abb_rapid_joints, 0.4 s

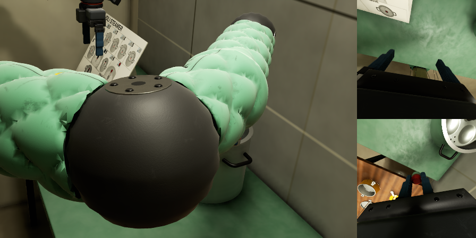R joints 116 66 -114 115 -81 85 98, 680 -389 1068, 0 0 -100, 78 62 0, 24. L joints 85 59 -76 130 -86 99 -109, 583 236 1072, 0 0 -100, 0 -100 0, 110. Torso joints 672. Base. Camera 190 -975 1485, 46 76 -46, 88 -48 7
T_ROB_R: MoveAbsJ [115.7,66.4,-114.0,115.3,-81.3,85.2,98.1], vmax, fine, tool0;
T_ROB_R: g_MoveTo 23.5;
T_ROB_L: MoveAbsJ [84.8,59.4,-75.7,130.2,-86.2,99.0,-109.0], vmax, fine, tool0;
T_ROB_L: g_MoveTo 109.5;
Set_torso [671.7];
Set_base [0.0,0.0,0.0];

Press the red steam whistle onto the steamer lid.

T_ROB_R: MoveAbsJ [114.7,63.7,-113.3,114.5,-80.9,84.5,99.9], vmax, fine, tool0;
T_ROB_R: g_MoveTo 0.4;
